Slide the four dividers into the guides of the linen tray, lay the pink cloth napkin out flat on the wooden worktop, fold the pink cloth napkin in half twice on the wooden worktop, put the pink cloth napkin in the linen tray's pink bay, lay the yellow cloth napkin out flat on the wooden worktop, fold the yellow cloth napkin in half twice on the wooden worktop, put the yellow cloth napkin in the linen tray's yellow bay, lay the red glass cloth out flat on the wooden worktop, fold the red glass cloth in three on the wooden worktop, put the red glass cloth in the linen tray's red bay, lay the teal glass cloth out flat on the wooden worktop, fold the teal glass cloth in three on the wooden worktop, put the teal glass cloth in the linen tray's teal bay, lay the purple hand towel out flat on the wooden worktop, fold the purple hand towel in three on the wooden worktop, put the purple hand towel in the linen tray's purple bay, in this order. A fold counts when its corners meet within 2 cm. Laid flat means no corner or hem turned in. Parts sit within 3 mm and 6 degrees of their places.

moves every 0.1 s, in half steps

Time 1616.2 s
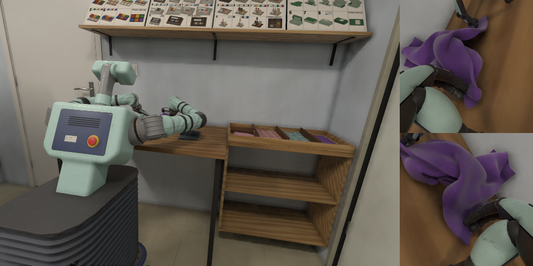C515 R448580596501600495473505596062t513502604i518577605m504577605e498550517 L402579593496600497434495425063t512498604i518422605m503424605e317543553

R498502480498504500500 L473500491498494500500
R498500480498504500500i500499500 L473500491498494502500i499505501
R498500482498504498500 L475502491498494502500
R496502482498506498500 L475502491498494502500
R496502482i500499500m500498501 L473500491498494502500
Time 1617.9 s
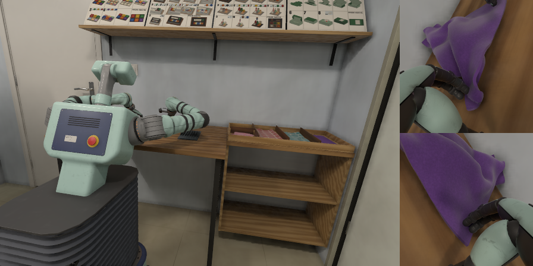C515 R447580589501600495479505598061t513502604i518576605m503576605e501549514 L391579590496600496441494419061t512498604i518426605m503424605e308541550

Rm500500499 L496488498
Rm500500499 L496482498
Rm500500501 L492478497i500499500
Rm500500501 L485476496
L481476496
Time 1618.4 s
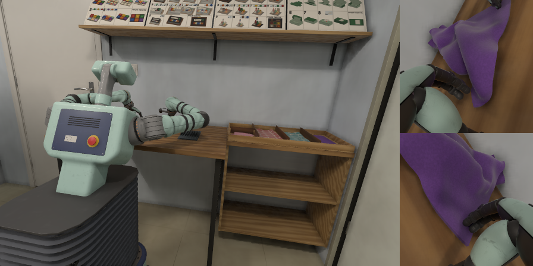C515 R447580589501600495479505598061t513502604i518576605m503576605e501549514 L389574589496600496441494419061t512498604i518425605m503424605e306539549

Ri501500500 L482480498i500499500
L484486500
L490492499
hold
hold
Rm500501500
Ri499501500
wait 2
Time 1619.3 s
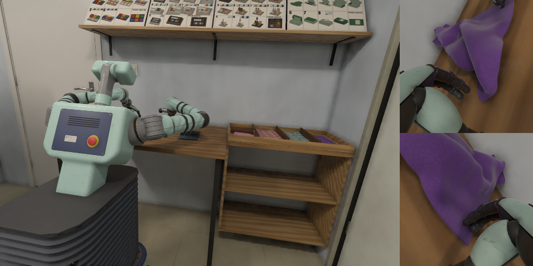C515 R447580589501600495479505598062t513502604i517577605m504576605e501549514 L386572589496600496441494419061t512498604i518424606m503424605e304538548

Rm501501501
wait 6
Ri501500500
hold
L500498498500502500500
Rm500501500 L500500500500506498500
L498502500500512498500
Ri500499500 L496506500500520500500
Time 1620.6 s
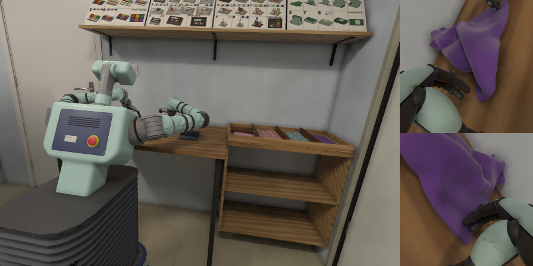C515 R447580589501600495479505598062t513502604i518577605m504576605e501549514 L386573590496600496436494424061t512498604i518424606m503424605e303539548

L496508500502524500500
L496508500502526498500
Ri499500500 L496510500500526498500
L496512500500522500500
L500510500500518500500
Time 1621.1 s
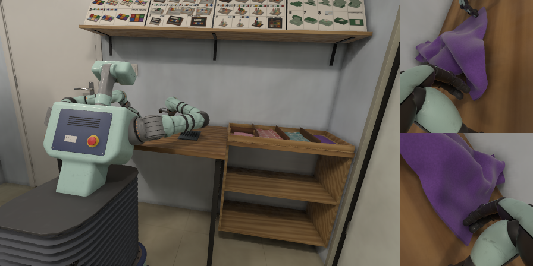C515 R447580589501600495479505598062t513502604i517576605m503576605e501549514 L385576590496600497420495440061t512498604i518424606m503424605e301544548

L502512500500512500500
Rm500501501 L502512498500508500500
L504508498
L506506497
L506504497
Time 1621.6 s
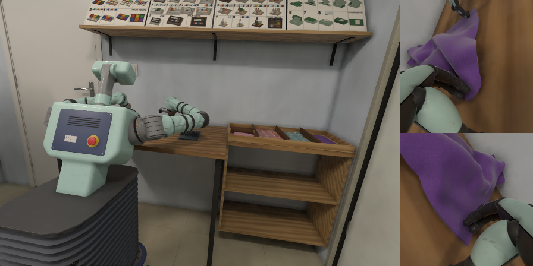C515 R447580589501600495479505598062t513502604i517576605m503576606e501549514 L386579590496600498417495445061t512498604i518424606m503424605e302546548

hold
L502498498
hold
Ri501499501m500501500
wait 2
L500500498
hold
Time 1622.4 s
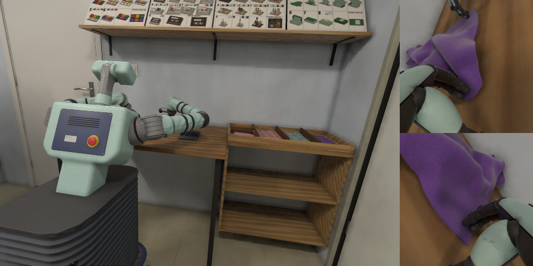C515 R447580589501600495479505598061t513502604i518576606m503576605e501549514 L386579590496600498417495445061t512498604i518424606m503424605e302547548

Ri500500499 L500500498
L500502500
hold
L500502498
Rm500501500
L500500498
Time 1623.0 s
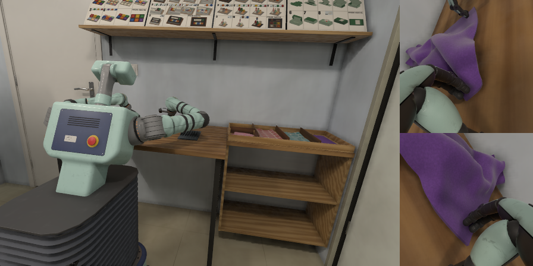C515 R447580589501600495479505598062t513502604i518576605m503576605e501549514 L386580590496600498417496444061t512498604i517424605m503424605e302547548

Li500499499
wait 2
Li501499500
Rm500501501 Lm500500501
Ri500500501 Li501499501
L498500498i500499501
R498502496500502500500 L496500498500496500500
R495502493498504500500 L496500497500490500500
R493500489498506500500 L491500495498484502500
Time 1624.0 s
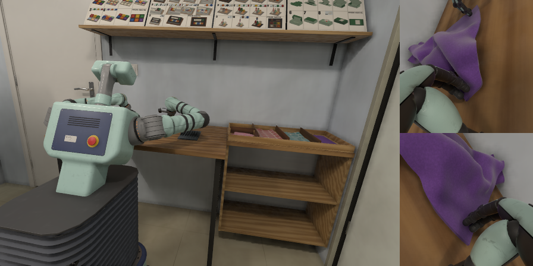C515 R447580588501600495481505598062t513502604i518577606m503578606e501548514 L386580590497600498419496442063t512498604i518422606m503423606e301547548

R492502487498508500500m501500500 L489502493498480502500i500501500
R492502487498510498500i500499499m501499500 L487500493500480502500i499502500m500501499
R490500487498510498500 L487500493500480502500
R490500485498508500500 L487502493498478500500i499502500
R490500485498508500500m500498500 L487500493498478500500i500502500
